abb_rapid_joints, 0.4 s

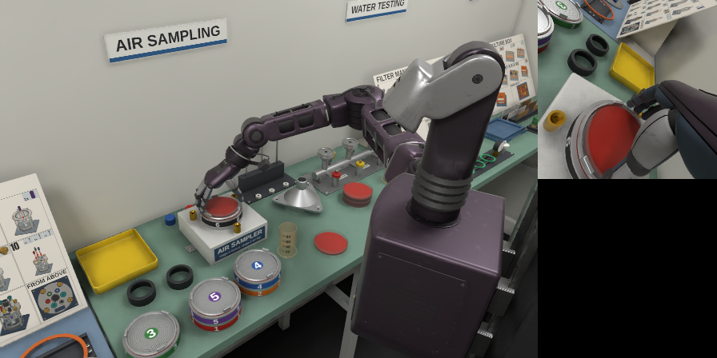R joints 102 57 -113 97 106 -40 -20, 530 -191 885, 2 0 -100, 62 78 1, 81, tips 13 -15 101, 18 87 105, 4 87 105, -10 85 102, -24 79 90. Torso joints 584. Base. Camera 47 478 1487, 39 -75 -54, -88 -47 1
MoveAbsJ [101.5,57.1,-112.7,97.0,106.4,-40.1,-20.2], vmax, fine, tool0;
g_MoveTo 80.6;
Set_thumb [13.3,-15.3,101.0];
Set_index [17.5,87.2,104.6];
Set_middle [3.6,87.3,104.8];
Set_ring [-10.5,84.9,102.3];
Set_little [-23.7,78.5,90.5];
Set_torso [584.0];
Set_base [0.0,0.0,0.0];

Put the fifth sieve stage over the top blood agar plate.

MoveAbsJ [104.7,57.3,-112.6,97.3,108.0,-42.9,-19.9], vmax, fine, tool0;
Set_thumb [13.4,-16.5,100.0];
Set_index [17.5,96.2,100.6];
Set_middle [3.6,96.3,101.8];
Set_ring [-10.4,95.5,99.3];
Set_little [-24.2,95.0,80.8];
Set_base [0.1,0.0,0.0];
